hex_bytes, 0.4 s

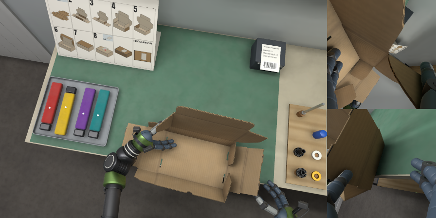R 357 929 -48, -50 37 78, 74 65 17, 97, tips 0 -58 145, 12 56 147, -12 56 147. L 40 918 158, 89 24 38, 1 -85 53, 126, tips 0 76 146, 12 -74 146, -12 -74 147. Base. Camera 1760, 1 97 26, 100 -1 0

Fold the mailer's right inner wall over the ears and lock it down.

77176E88492D762B1A3758008008008008008008008008007EA8007DD7D47F4834000800800800800800800800800800800800800
